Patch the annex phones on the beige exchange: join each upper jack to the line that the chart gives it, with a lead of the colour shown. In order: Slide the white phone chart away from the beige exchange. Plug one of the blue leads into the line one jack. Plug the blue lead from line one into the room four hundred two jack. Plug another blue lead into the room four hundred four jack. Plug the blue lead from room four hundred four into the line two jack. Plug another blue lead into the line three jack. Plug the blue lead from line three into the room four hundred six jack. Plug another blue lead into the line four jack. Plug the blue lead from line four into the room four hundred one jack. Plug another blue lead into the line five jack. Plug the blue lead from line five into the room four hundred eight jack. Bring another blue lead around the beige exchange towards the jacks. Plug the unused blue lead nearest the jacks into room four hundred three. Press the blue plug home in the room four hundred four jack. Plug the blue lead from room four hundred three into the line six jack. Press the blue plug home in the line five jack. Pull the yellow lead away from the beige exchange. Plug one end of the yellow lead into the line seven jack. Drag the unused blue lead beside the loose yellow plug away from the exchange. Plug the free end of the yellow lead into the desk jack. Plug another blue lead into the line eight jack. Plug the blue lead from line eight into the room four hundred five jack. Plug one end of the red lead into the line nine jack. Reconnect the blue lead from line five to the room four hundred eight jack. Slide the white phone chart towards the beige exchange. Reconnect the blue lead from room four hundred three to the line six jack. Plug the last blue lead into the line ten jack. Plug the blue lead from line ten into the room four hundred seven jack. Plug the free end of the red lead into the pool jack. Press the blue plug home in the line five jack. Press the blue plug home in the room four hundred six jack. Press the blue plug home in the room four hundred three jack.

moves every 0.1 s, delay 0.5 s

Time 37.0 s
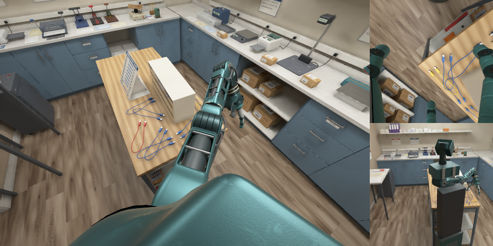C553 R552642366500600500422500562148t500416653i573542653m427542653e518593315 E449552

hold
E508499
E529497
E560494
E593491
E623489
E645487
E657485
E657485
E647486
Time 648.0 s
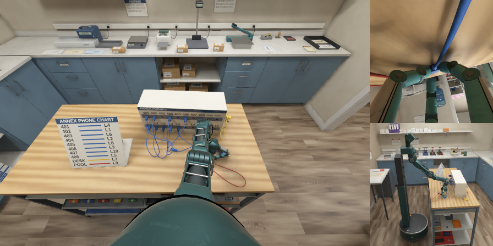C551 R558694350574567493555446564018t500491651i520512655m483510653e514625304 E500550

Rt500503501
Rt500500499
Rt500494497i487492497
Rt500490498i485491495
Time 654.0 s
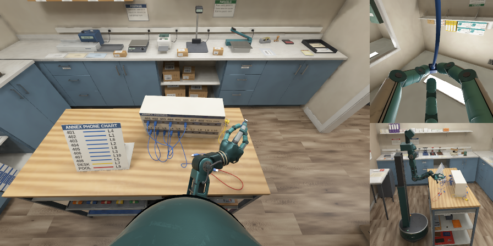C551 R563625344555476580425444535017t500488653i516509655m483510653e503653244 E500550

R495501497497499499500
R489503493495499497500
R482506488492498496500
R477508485491496495500
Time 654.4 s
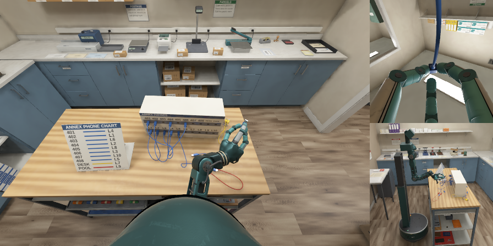C551 R563625344555476580425444535017t500488653i516509655m483510653e503653244 E500550

R474508484490495495500
R473507485490495496500
R472505488490494497500
R471504491491493498500
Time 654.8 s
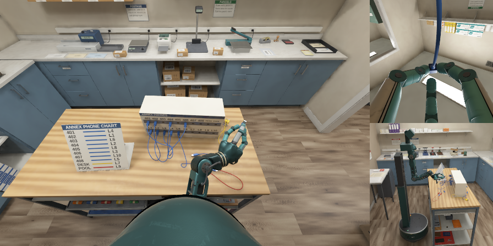C551 R560626343554478581424447536017t500488653i516509655m483510653e502653242 E500550

R470502494493493499500
R469500497495492500500
R469498499496491501500
R469499500496491502500
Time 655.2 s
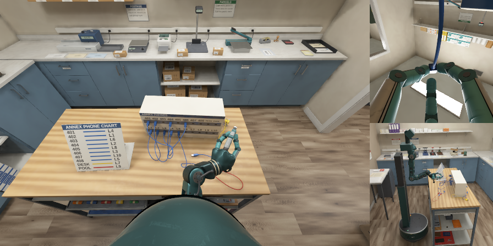C551 R550629337548487587418457538017t500488653i516509655m483510653e501652232 E500550

R468500501497491503500
R468502501497490504500
R469505500496490504500
R471507499495490504500
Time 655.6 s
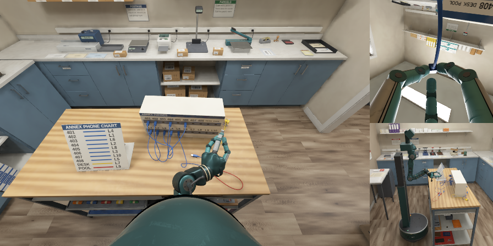C551 R538630334539495592414463534017t500488653i516509655m483510653e503651226 E500550

R472511498493491504500
R472513497492492504500
R472515498491493504500
R473515501491494504500
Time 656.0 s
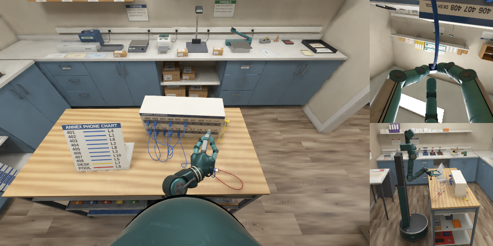C551 R524631334526501596412461525017t500488653i516509655m483510653e506651224 E500550

R473514505491494504500
R472512508492495504500
R471510510493495505500
R470508512493496505500
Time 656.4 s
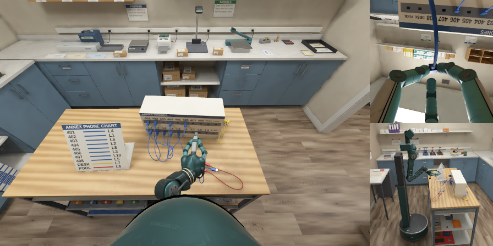C551 R512635333514512598411458518017t500488653i516509655m483510653e509651224 E500550

R471506513493496505500
R472505515493497505500
R474505517494497505500
R476506520494498504500
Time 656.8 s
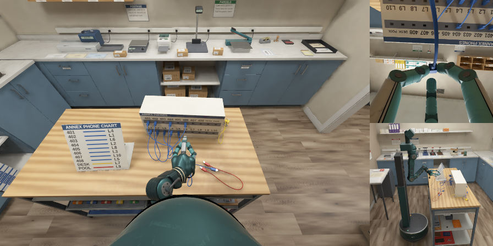C551 R500641334505524597412455516017t500488653i516509655m483510653e508652230 E500550

R479509521493499503500
R481512522491500502500
R483515522491500501500
R483516522491500500500
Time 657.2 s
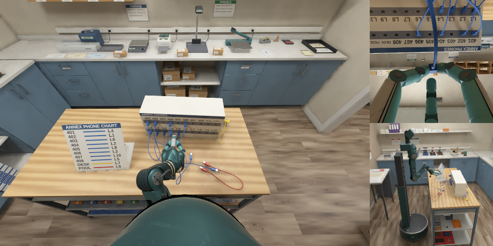C551 R488644339498534594415450516017t500488653i516509655m483510653e503653241 E500550

R485517521490500500500
R486516522490500500500
R487516522491499500500
R487515523491499499500
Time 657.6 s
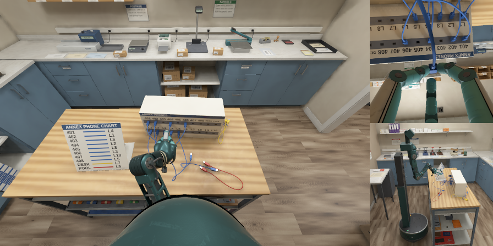C551 R478648348495543590417448520017t500488653i516509655m483510653e495652253 E500550

R490514525492500499500
R492514527494500500500
R496514527495500501500
R500513526496500501500
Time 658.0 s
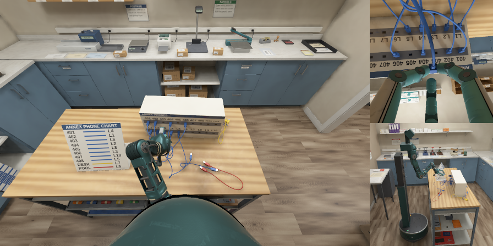C551 R472656356496555584417452527017t500488653i516509655m483510653e489649264 E500550

R502509520497500500500
R502506513
R501503506
hold
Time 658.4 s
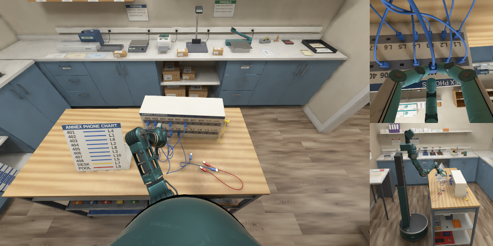C551 R467662367496564577416456532017t500488653i516509655m483510653e484644275 E500550

hold
hold
R500501501499501501500
R500502504497502501500
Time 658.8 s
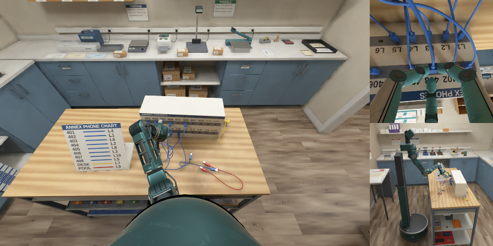C551 R467667375496567574416457534017t500488653i516509655m483510653e483640281 E500550

R500503507496503502500
R499503510496503502500
R500503512497502501500
R501503512498501500500
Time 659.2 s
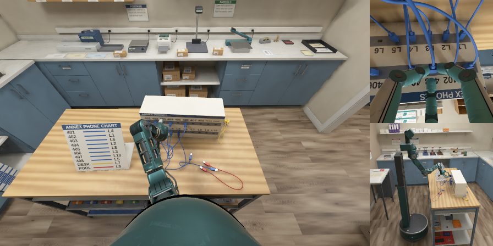C551 R467667376496567574416457534017t500488653i516509655m483510653e483640282 E500550

R501502509
R500501506
hold
hold
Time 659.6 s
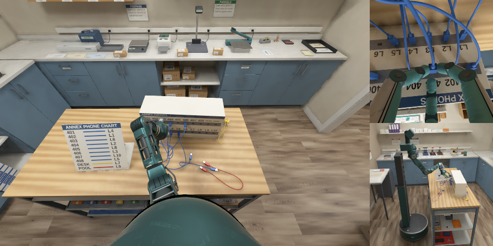C551 R467668378497570571419457539017t500488653i516509655m483510653e482637286 E500550

hold
R500499500
R501499500
R501499501
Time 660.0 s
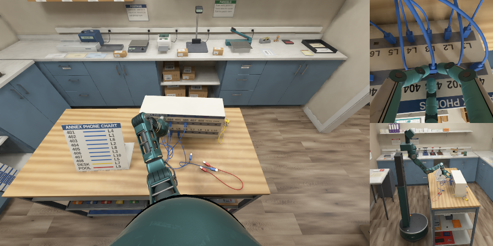C551 R467669382497571570419457540017t500488653i516509655m483510653e481634290 E500550

hold
R500500501
hold
hold
hold
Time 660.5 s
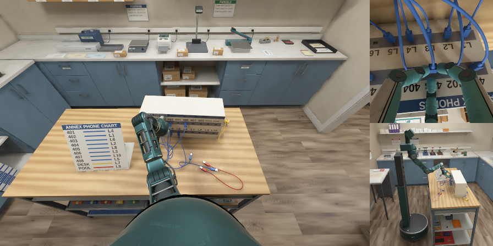C551 R467669382497571570419457540017t500488653i516509655m483510653e481634290 E500550

hold
hold
hold
R500500501
R500500503
R501500504
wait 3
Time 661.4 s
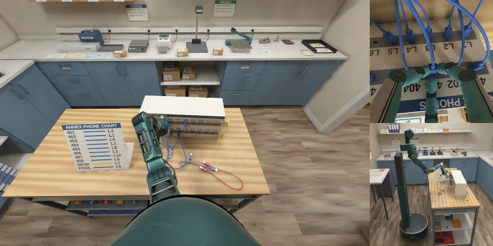C551 R467669383497571570419457540017t500488653i516509655m483510653e481634290 E500550

hold
R500500503
R500500504
R500500505
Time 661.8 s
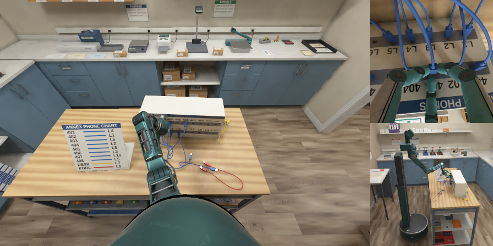C551 R468669384497571570419458540017t500488653i516509655m483510653e481634291 E500550

hold
hold
hold
R501501503
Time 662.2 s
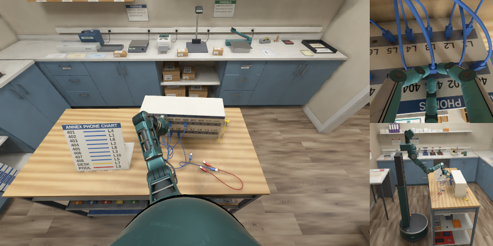C551 R468669384497571570419458540017t500488653i516509655m483510653e481633291 E500550

R501501505
R501501506
R501502506
R501502507
R501502508m498501501
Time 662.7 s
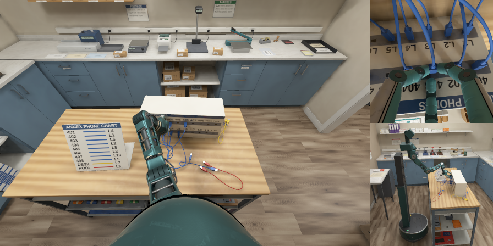C551 R467669385497571570419457540017t500488653i516509655m483510653e481633292 E500550

hold
Rm496502501
Rm495503502
hold
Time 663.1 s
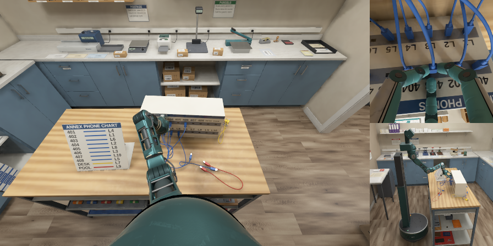C551 R468669386497571570419457540016t500488653i516509655m484509652e480632294 E500550

R501502507
R501501504
R501501502
R501501501m499500500
hold
Rm499501500
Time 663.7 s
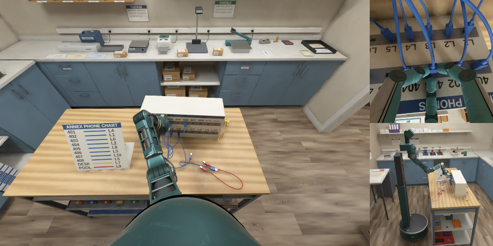C551 R468669386497571570419457540016t500488653i516509655m484509652e480632294 E500550

Rm498501500
Rt500493500i504502500m497502500
Rt500488499i507504500
Rt500488498i509505500m496502501
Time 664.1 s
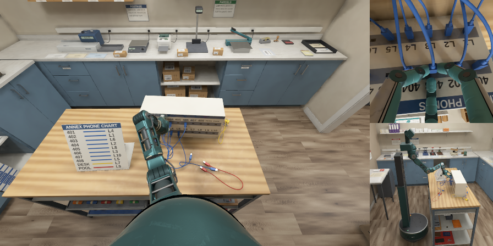C551 R468669385497571570419457540016t500488653i516509655m484509652e481633292 E500550

Rt500494500i505503501m495503503
Rt500503501i499499501m494504504
Rt500506501i496498500m493504504
hold
Rm495503501
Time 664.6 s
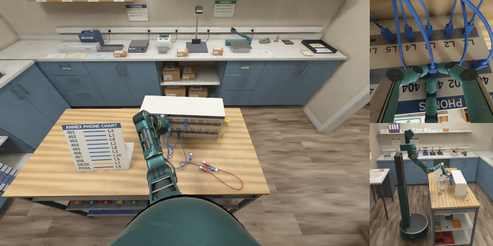C551 R468669385497571570419457540022t500482653i519511655m484509651e481633292 E500550

Ri499499500m497502500
Rm498501499
Rm498501498
Rm498501498
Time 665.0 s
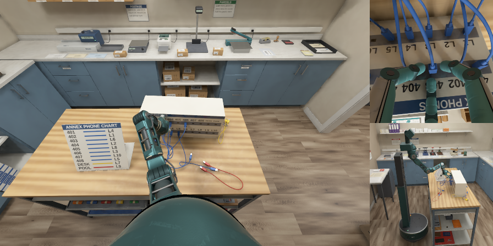C551 R468669385497571570419457540027t500480653i522513656m482510654e481633292 E500550

Rm497502500
Rm496502502
R500500498m495503504
R499501495m497502504
R498503493m498501504
R498504494t500501500i500500499m501499500
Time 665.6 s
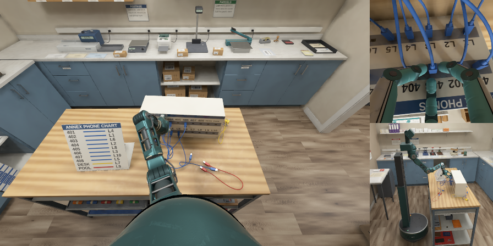C551 R468669385497571570419457540023t500482653i520511655m484509650e481633292 E500550

R499503496i501501498m502499498
Rt500501500i502501498m502499498
Rt500501500
hold
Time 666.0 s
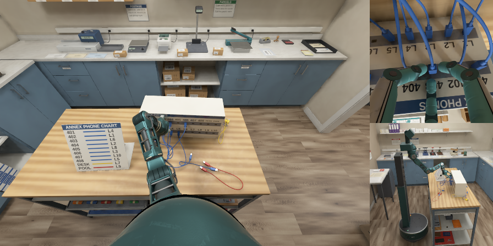C551 R467669384497571570419457540026t500482653i520511655m480511654e481633291 E500550

R500500500
R500500499
R500500498
R500500498
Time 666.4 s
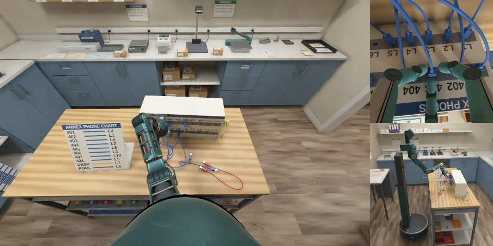C551 R467670382497571570419457540024t500483653i521512653m482510653e481634290 E500550

hold
hold
hold
Rt500508500i488493499
Ri487493497
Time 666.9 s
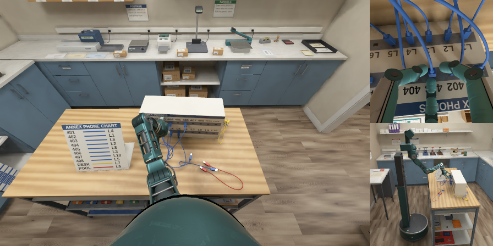C551 R467670382497571570419457540024t500484653i521512653m482510653e481635290 E500550

Ri487492496
Rt500504499i487493495
Rt500505498i486492493
Rt500507496i485491491
Rt500509495
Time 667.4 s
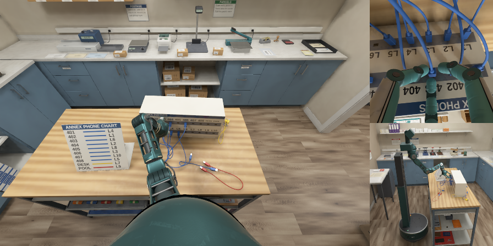C551 R467670382497571570419457540017t500488653i516509653m482510653e481635289 E500550

Rt500510494
Rt500512493
Rt500513493
hold
